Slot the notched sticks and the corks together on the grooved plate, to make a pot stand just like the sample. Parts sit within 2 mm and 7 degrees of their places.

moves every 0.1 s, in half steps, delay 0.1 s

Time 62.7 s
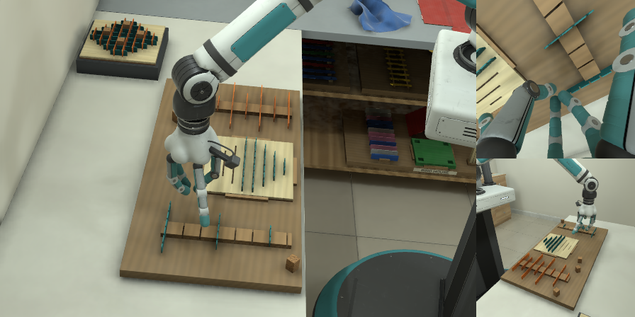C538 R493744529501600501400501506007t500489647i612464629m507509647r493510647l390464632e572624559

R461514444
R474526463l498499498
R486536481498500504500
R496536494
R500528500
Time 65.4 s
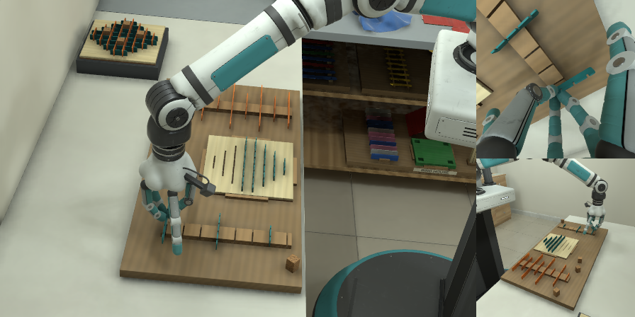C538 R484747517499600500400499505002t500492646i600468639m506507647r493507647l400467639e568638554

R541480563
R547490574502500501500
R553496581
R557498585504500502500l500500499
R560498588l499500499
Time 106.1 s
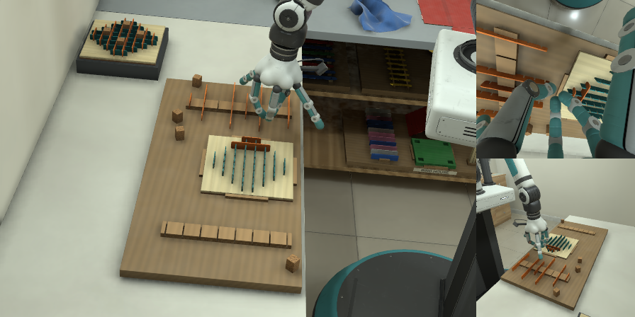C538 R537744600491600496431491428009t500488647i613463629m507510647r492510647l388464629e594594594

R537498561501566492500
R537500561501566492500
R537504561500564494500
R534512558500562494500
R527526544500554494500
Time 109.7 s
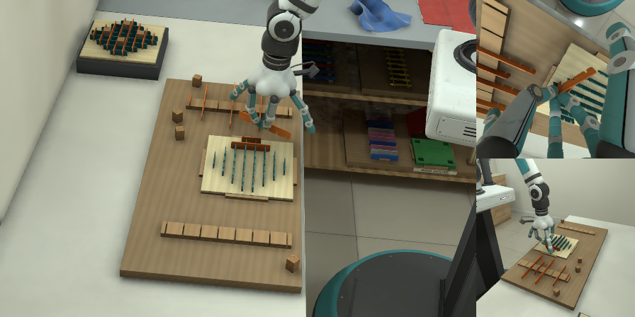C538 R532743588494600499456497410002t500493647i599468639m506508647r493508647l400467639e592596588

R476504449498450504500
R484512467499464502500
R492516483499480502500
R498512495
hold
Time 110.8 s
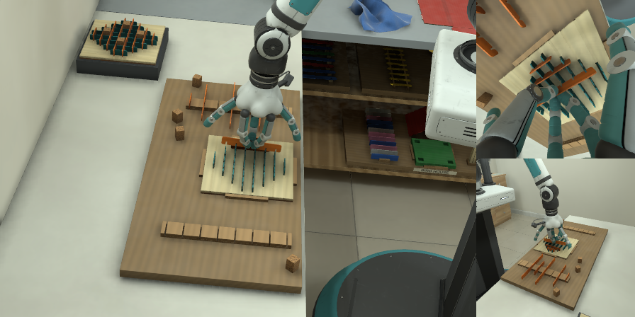C538 R526747576493600497495497400002t500493647i599468639m506508647r493508647l400467639e587600582

R501508503
R502508501500500500500
R502506501
hold
R504502502
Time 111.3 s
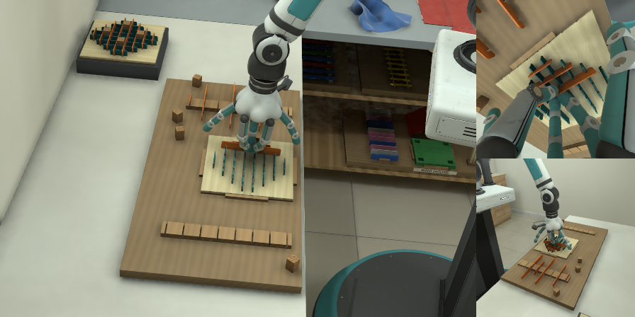C538 R526750576493600498495498400002t500493647i599468639m506508647r493508647l400467639e585602582

hold
hold
hold
Rt500502499m498498499r502498499
Rt500501500m500499500r500499500
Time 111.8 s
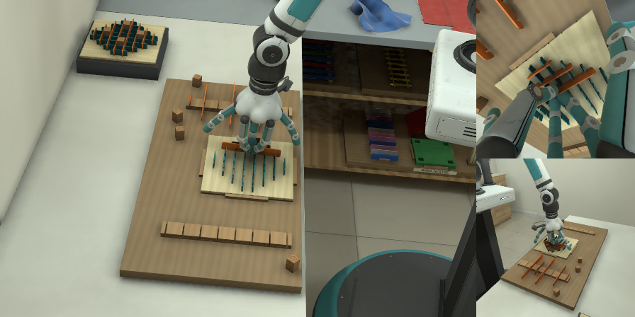C538 R526751576493600498495497400002t500493647i599468639m506508647r493508647l400467639e585602582

Rt500499500m500501500r500501500
Rm500501500r500501500
Rt500499499m501501499r499501499
Rt500498499m501501499r499501499
Rt500497500
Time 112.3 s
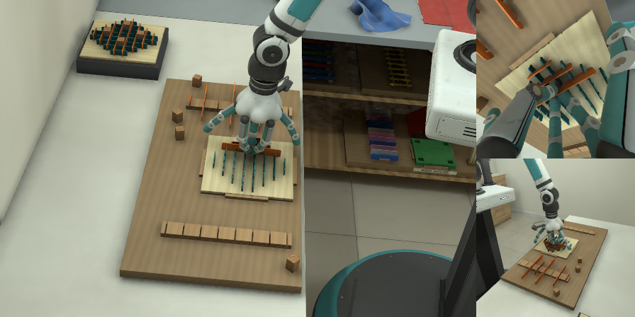C538 R526751576493600498495497400005t500492647i599468639m507509647r492509648l400467639e585602582

Ri502499499l498500499
Rt500498500i507498495r500501500l493498495
Rt500499500i509497494r501500500l491497493
Rt500499500i509497494m499500500l492497493
Ri507498495r501500500l494498494
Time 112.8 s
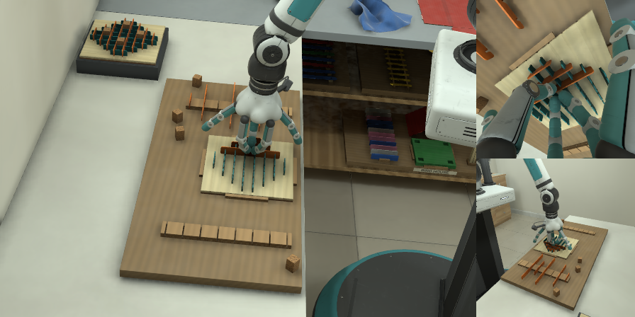C538 R526751576493600498495497400009t500488646i605466636m508510647r492510647l395466636e585602582

Ri504499496l496499496
R501490503l497499497
R501476503500504500500
R505468515498516499500
R507468535498536499500
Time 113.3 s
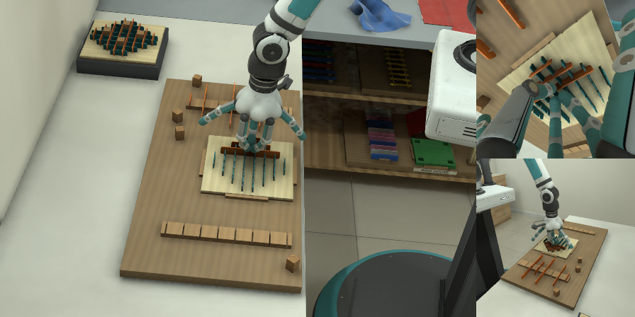C538 R526748576493600498494498400009t500488646i612464630m508510647r492510647l388464630e586601582

R510478554499554497500
R511488566499562497500
R512494570499564497500
R511496572499566497500
R513498573499566497500
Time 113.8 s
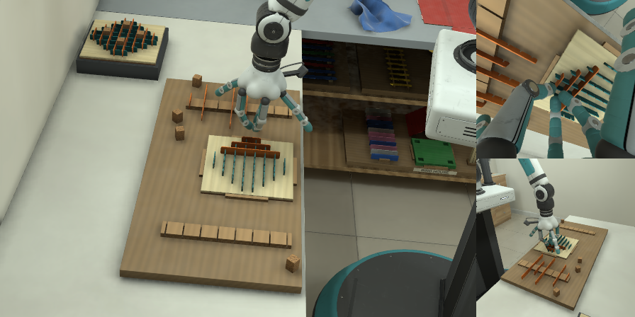C538 R528744590494600499449497414009t500488646i612464629m508510647r492510647l388464629e590598589

R513498573499564497500
R513498571499564497500
R512498570499564497500l499500500
R511502572499564497500
R511508572499564497500
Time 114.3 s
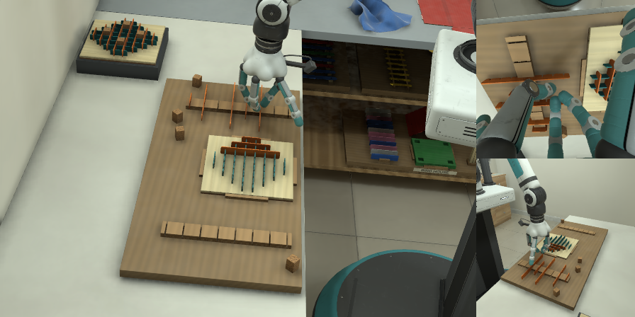C538 R530744609497600500409497458009t500488646i612464629m508510647r492510647l387464629e590598598

R512520559499558497500
R509534541499548497500
R504538521499532497500
R502534510
R501522503
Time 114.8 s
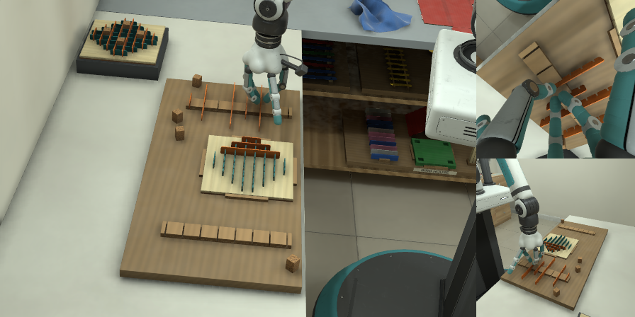C538 R532751623500600500400500506009t500488646i612464629m508510647r492510647l387464629e585604606

R503510499502500501500
hold
hold
hold
Rt500503500m497497500r503497500
Rt500505500m497496500r503496500
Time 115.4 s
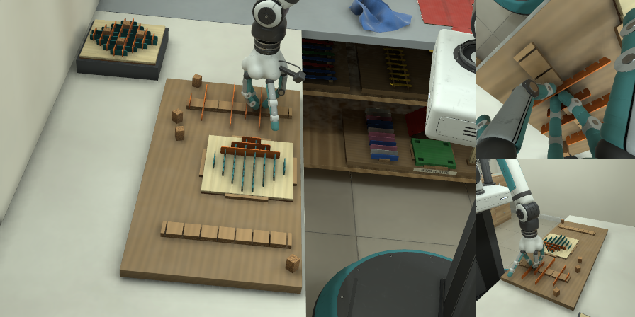C538 R532754622500600500400500506009t500488646i612464629m508510647r492510647l387464629e584605606

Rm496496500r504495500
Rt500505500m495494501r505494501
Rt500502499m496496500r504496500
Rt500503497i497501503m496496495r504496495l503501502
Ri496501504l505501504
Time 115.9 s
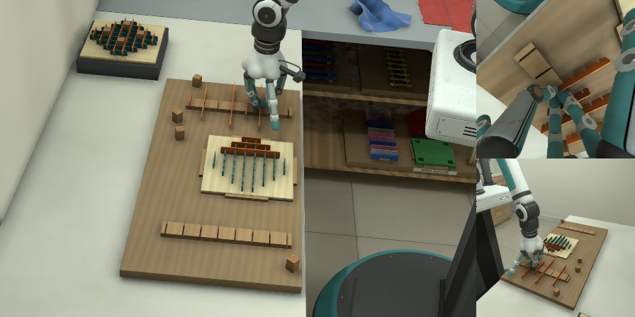C538 R532753622500600500400500506002t500492648i612464629m506506650r494507650l387464629e585605606

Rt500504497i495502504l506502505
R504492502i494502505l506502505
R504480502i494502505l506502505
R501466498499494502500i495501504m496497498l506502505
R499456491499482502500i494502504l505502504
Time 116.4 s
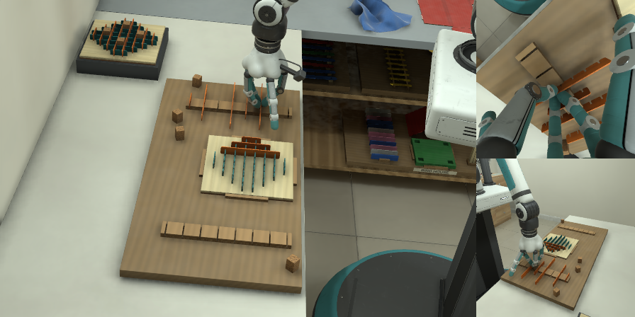C538 R532752623500600500400500506002t500492646i606466635m506506647r494506647l395466636e586604606

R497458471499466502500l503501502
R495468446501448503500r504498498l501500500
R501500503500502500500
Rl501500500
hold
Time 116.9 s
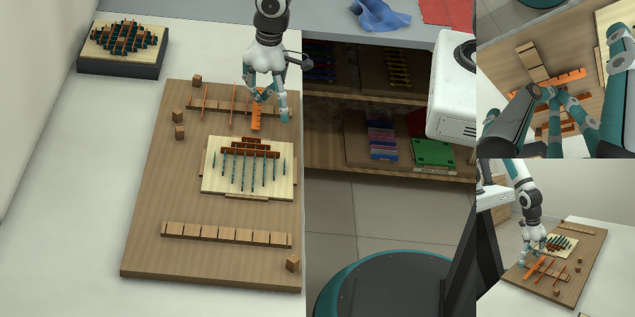C538 R531744617498600501401499486000t500493645i600468639m506505647r493506646l400467639e590599602

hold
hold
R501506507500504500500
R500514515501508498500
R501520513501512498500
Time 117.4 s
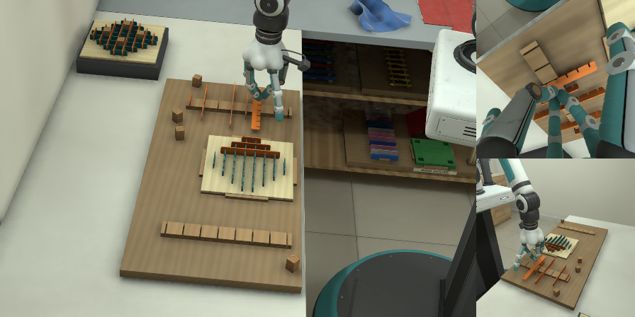C538 R532746620499600500400499494000t500493645i600468639m506505647r493506646l401468639e589600604

R500522506500514500500
R499522502500512500500
R502520501500510500500
R502514501
R502510501
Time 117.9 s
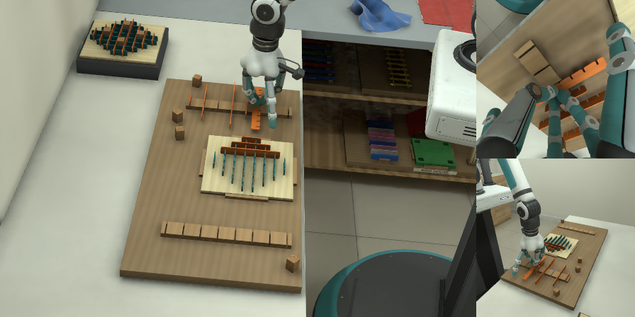C538 R531752622500600500400500505000t500493645i600468639m506505647r493506646l401468639e585604605

R502506501
R502502501
hold
R504500500
R509500499500498500500
R515500500500494500500
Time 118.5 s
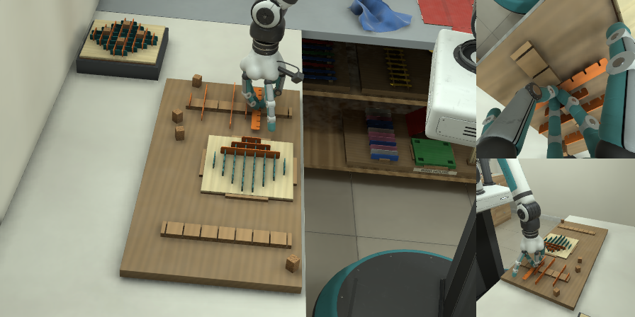C538 R531754622500600500400500505000t500493645i600468639m506505647r493506646l401468639e584605606

R520500500500492500500
R522500500500492500500
R520500500500492500500
R517500501500494500500
R511500500500496500500
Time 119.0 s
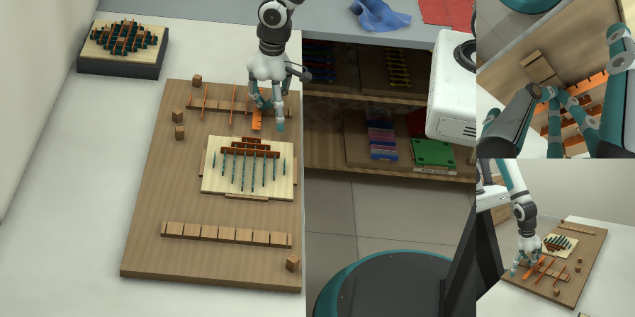C538 R535754622500600500400500499000t500493645i600468639m506505647r493506646l401468639e586604606

R506496500
R503490499
R502486501
R502480501
R502478501
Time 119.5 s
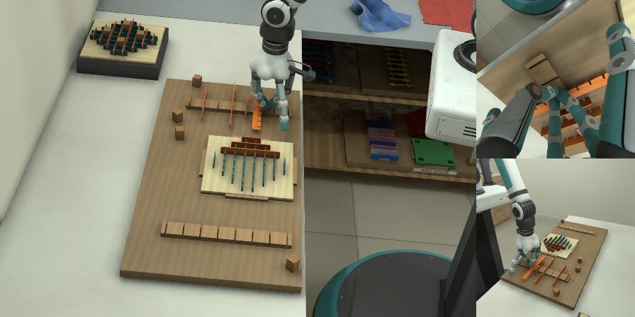C538 R536752622500600500400500497000t500493645i600468639m506505647r493506646l401468639e587602605

R502484501
R502492501
hold
hold
R504496500500502500500t500501500m497499499r503499499
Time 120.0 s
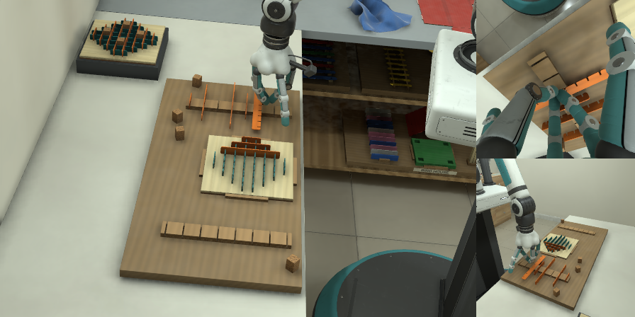C538 R537749622500600500400500497000t500493645i600468639m506505647r493506646l401468639e589601605

R506494500500504500500t500482507i503499498m508514506r492514506l496499498
R511494500500504500500t500452510i508497494m530545508r470545508l491497494
R513494501500504500500t500427502i512496490m541558502r460558502l488496491
R515494500500504500500t500440497i511496492m538553495r462553495l491497492
R515496500500504500500t500459491m524533491r476533491
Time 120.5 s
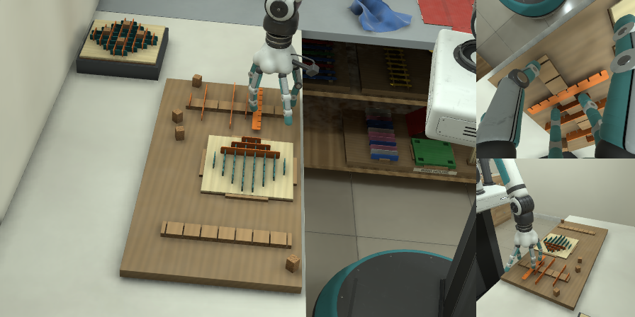C538 R538748622500600501400500501108t500436654i608465633m536549655r464549655l391465633e590600605

R515498500500506500500t500482494i502499498
R515498500i501500500
R515498500499504502500
R513500501t500501500l499500500
R511500500500502500500t500501500
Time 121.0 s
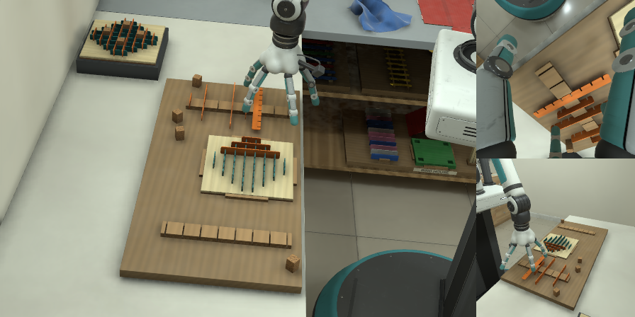C538 R542748621499600500400499505158t500409647i613463629m553572647r447573647l388464629e592598605

R509500499
R506498500500502500500
R506498500
hold
R504500502
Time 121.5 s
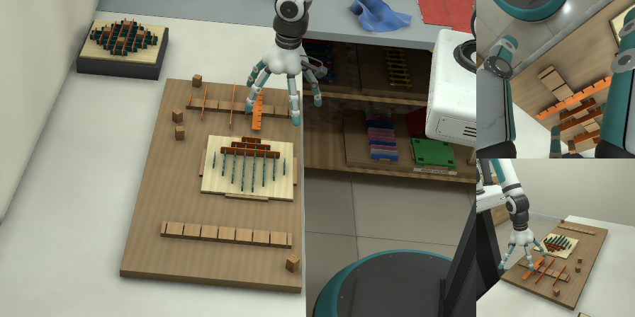C538 R544748621500600500400500506158t500410647i613463629m553573647r447573647l387464629e592598605

R504500502
hold
R502500501
R502500501
hold
hold
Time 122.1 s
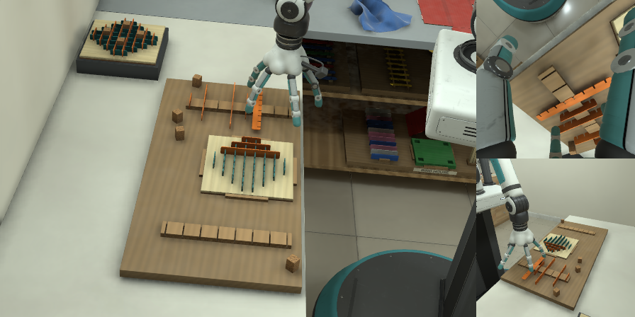C538 R544749621500600500400500506158t500410647i613463629m553573647r447573647l387464629e592598605

R502500501
hold
R502500501
hold
R502500501
hold
R502500501
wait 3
R502502501
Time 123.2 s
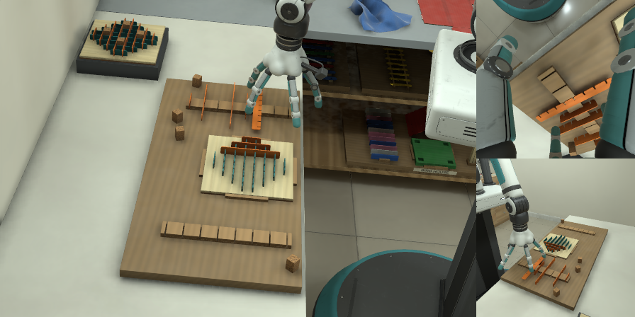C538 R544749621500600500400500506158t500410647i613463629m553573647r447573647l387464629e592598605

R502506501
R501510503
R504510502
R504510502
R502510501
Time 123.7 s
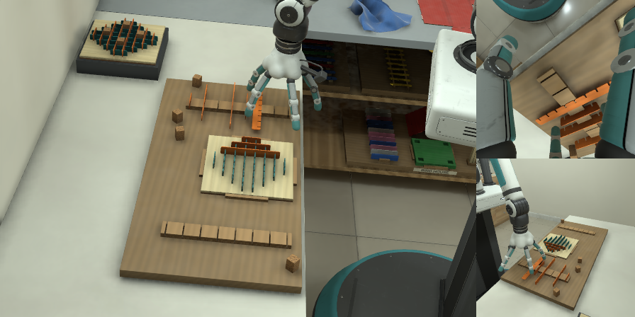C538 R544752621500600500400500506158t500410647i613463629m553573647r447573647l387464629e590599605

R502510501
R502510501
R502510501
R502510501
R502508501
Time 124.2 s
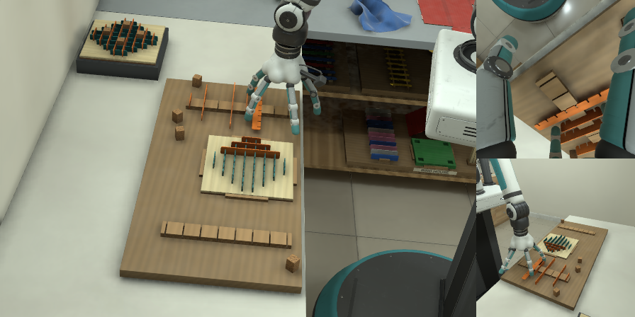C538 R544755621500600500400500506158t500410647i613463629m553573647r447573647l387464629e588601606

R502506501
R502504501498500499500
R504502502499500497500
R504498500500500496500
R504496500500500494500
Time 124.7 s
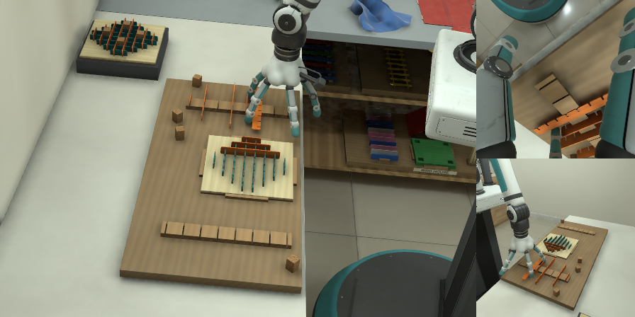C538 R544757622501600500400501506158t500410647i613463629m553573647r447573647l387464629e587603607

R504494500499500491500
R506492500500500489500
R506490502500500489500
R504490502498500488500
R503492499498500490500
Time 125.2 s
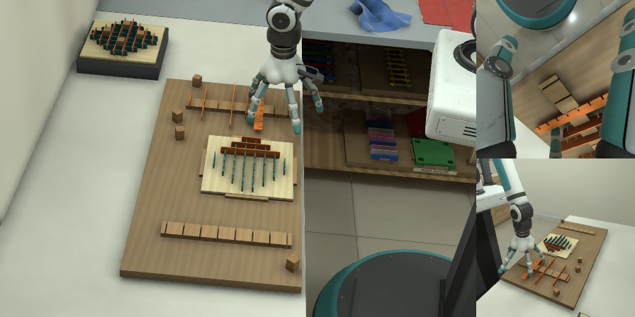C538 R545755622510600500401510506158t500410647i613463629m553573647r447573647l387464629e586603606

hold
R502498501501500498500
hold
hold
R502496501499500493500
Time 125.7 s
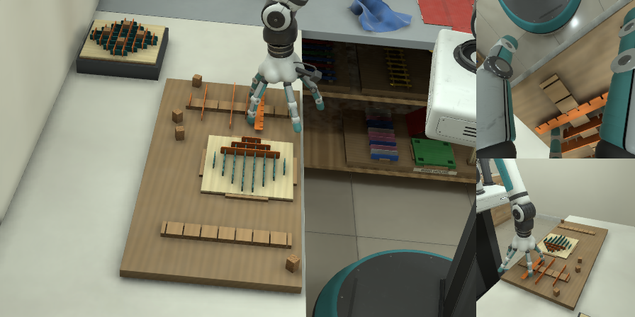C538 R545754621514599500401514506158t500410647i613463629m553573647r447573647l387464629e585604606

R500490500498500484500
R496486500499500478500
R495484502498500473500
R495482502499500471500
R495484502499500471500
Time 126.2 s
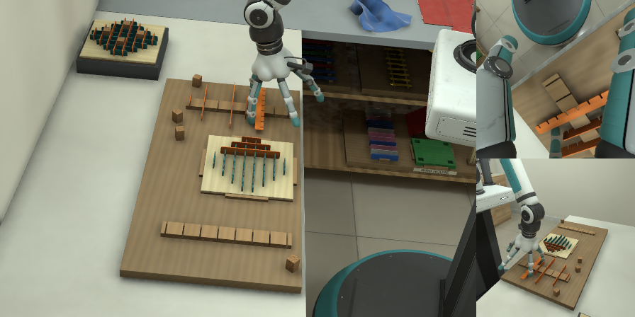C538 R545751621531595498405531506158t500410647i613463629m553573647r447573647l387464629e582607606

R494484500498500473500
R493486501496500472500
R495486502498500473500
R497488501499500476500
R500490500499500478500
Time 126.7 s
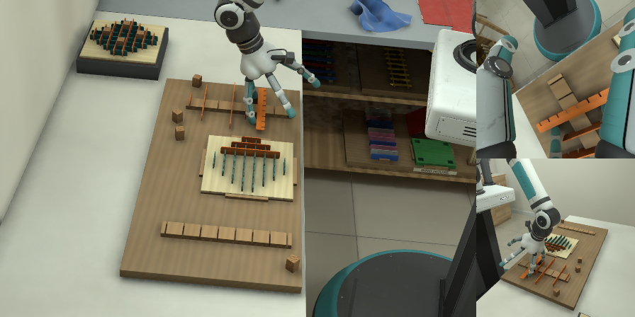C538 R543747622554584497416554505158t500410647i613463629m553573647r447573647l387464629e575616606

R500490500498500480500
R502490501498500484500
R504492502500500489500
R506494500
R509494499
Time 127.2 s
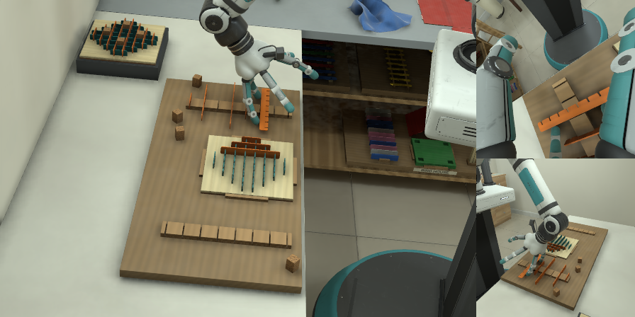C538 R544745621565576496425565505158t500410647i613463629m553573647r447573647l387464629e570623606

R511496500
R508496501
R506496502
hold
hold
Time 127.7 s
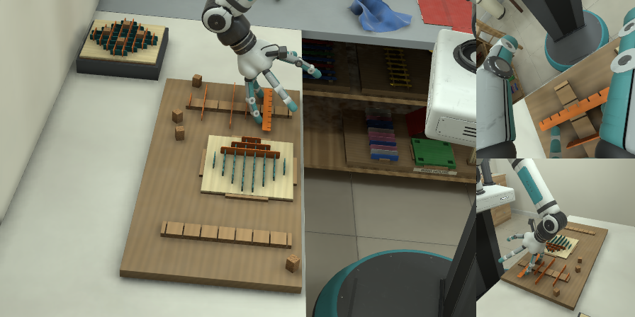C538 R545744621565576497425565505158t500410647i613463629m553573647r447573647l387464629e571621606

hold
R500492500498500504500t500502500m498498500r502498500
R498484499501500509500t500506500m496495500r504495500
R497478501500500515500t500509500m495493500r505493500
R497478501501500522500t500511500m494492500r506492500
R499482502506506526500t500510500m494492500r506492500
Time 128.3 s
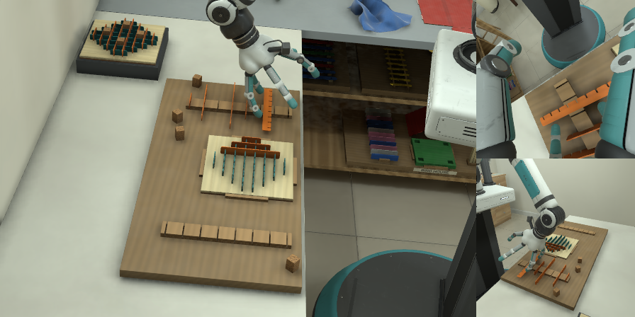C538 R544741621559581497420559505149t500418647i613463629m548567647r452567647l387464629e574617606

R500486500511514531500t500507500m494491500r506491500
R500492500515526532500t500505500m494491500r506491500
R499496502516536533500t500505500m494491500r507491500
R497502503519546532500t500506500m493491500r507491500
R497506501519554532500t500507500m493491500r507491500
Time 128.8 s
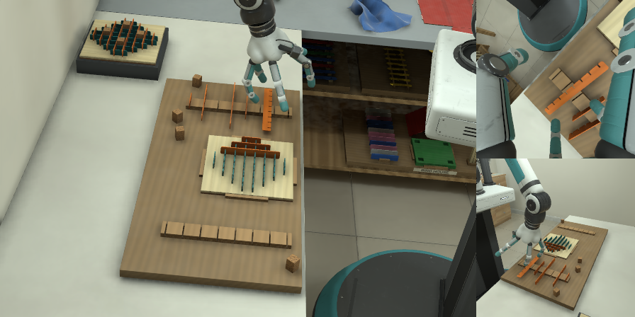C538 R543740621533594498410533530120t500429647i613463629m539554647r461554647l387464629e585604604

R497508501517562531500t500508500m493491500r507491500
R497508501514568528500t500508500m493491500r507490500
R497508501511572524500t500508500m493491500r507490500
R497508501509574521500t500508500m493490500r507490500
R497506501506574518500t500508500m493490500r507490500
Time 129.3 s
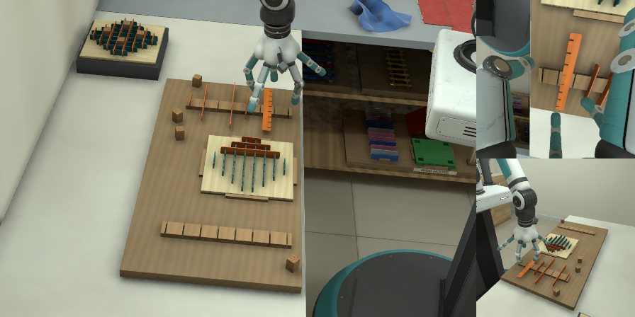C538 R541742621508600500441505580089t500441647i613463629m529540647r471540647l387464629e592598604

R497504501503576514500t500509500m493490500r507490500
R497504501501576509500t500510500m493490500r507490500
R495504502501576503500t500511500m493490500r507490500
R496504500500578500500t500511500m493490500r507490500
R496502500500578500500t500511499m493490499r507491499
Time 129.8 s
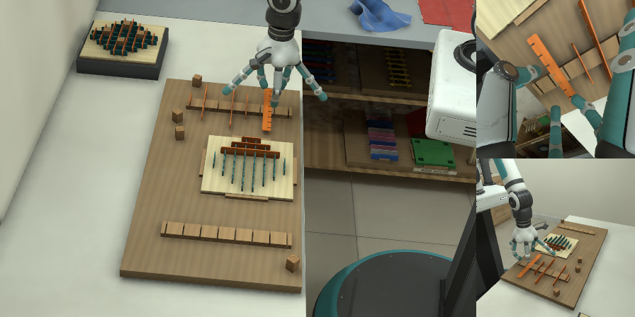C538 R539744622500600500507500600056t500456647i613463629m519526647r481526647l387464629e593597604

R497502501499578502500t500511499m496495499r504495499
R497502501499576502500t500512500m497496500r503496500
R500504500500576500500t500512500r501498500
R500504500500576500500m500499500r500499500
R500502500500574500500t500502498i498501502m497496498r502497498l501500501
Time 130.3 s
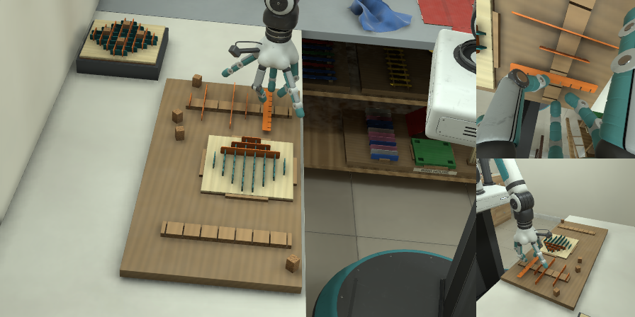C538 R538745622500600500571500571032t500473647i613463629m513519647r487518647l387464629e592598604

R499502502500570500500t500501500i499500500m500499500r501500500l500499500
R499504502500564500500i500500499
R502504501500558500500t500504499i499500501m499499499r501499499l501500501
R502504501500548500500i497501503m498498499r501497499l504502503
R502504501499540502500t500501500i501500500m500501500r499500500l499500500
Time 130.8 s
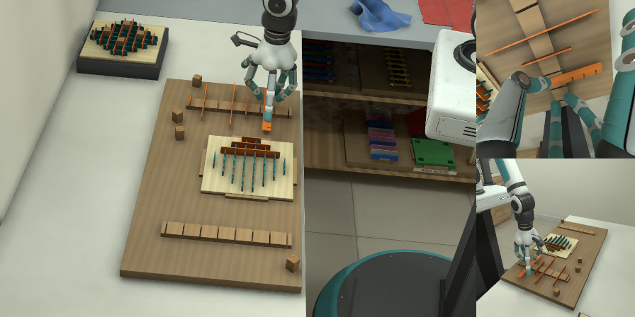C538 R537747622500600500598500518027t500477646i612464630m512517646r488517646l388463630e591599604

R500502500499530502500t500498501m500501501r499501501
R502502501500520500500t500501500i499500501m499499500r501499500l500500501
R502502501500512500500i496501503m499498499l504501504
R502502501500508500500t500503499i495501504r502498499l506502505
Rt500500501i503499497m502502501r499502501l498499498
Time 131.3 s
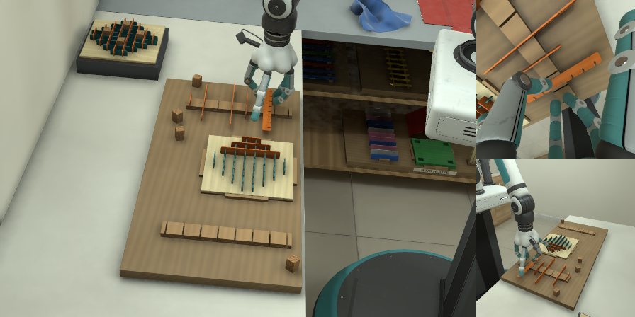C538 R537748622500600500600500497024t500478645i609465632m511515646r489516646l390464632e590599605

Rl496499496
Ri504499496
hold
hold
R502508501
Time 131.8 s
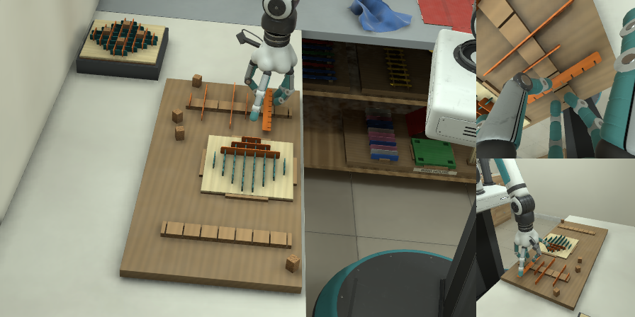C538 R537748622500600500600500496028t500478646i612464629m513518647r487517647l388464629e590600605

R502516501
R504522500
R504520500500502500500
R504516502
R502512501
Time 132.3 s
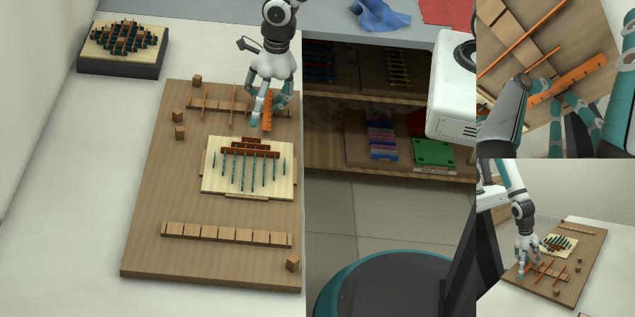C538 R537753622500600500600500495028t500478646i612464629m513518647r487518647l388463629e587602605

R502508501
R502504501
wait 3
Rt500503500m498497500r502497500
Rt500505500m497496500r503496500
Rm497496500r503496500
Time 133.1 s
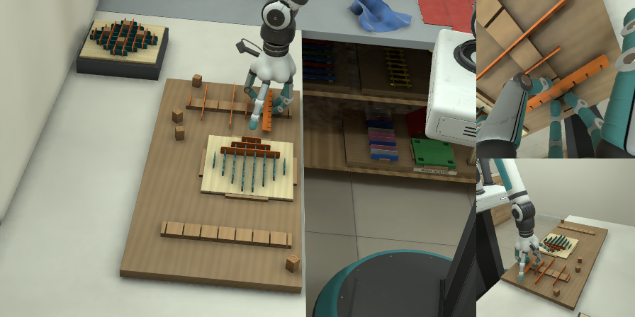C538 R537754622500600500600500495027t500478646i612464629m513517647r488517647l388463629e586603606

Rt500505500m500500499r500500499
Rt500505500m500500499
Rt500505500
Rt500505500
Rt500505500
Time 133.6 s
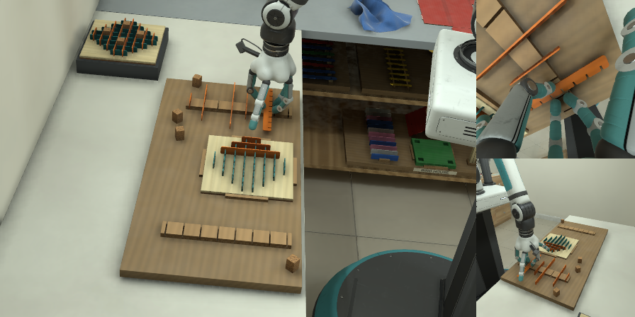C538 R537754622500600500600500495020t500486647i612464629m512517647r488516646l388463629e586603606

Rt500505500
Rt500505500
Rt500505500
Rt500502499i500500501m499498499r501499500l501500501
Rt500501498i498501502m498497498r501498499l503501503
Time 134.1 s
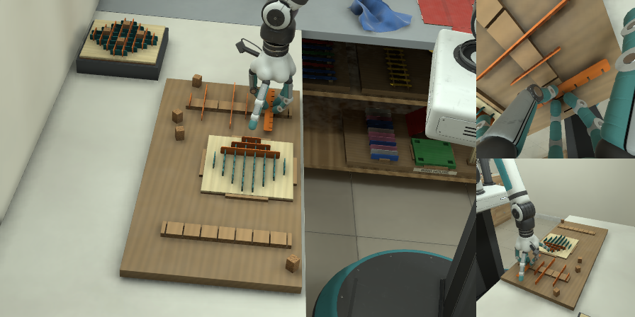C538 R537754622500600500600500495016t500494647i612464629m512517647r488517646l388463629e586603606

Ri496501504l505501504
Ri494502505l506502505
R503498499i494502505l506502505
R503494499i494502505
R502488501i495502504l504502503
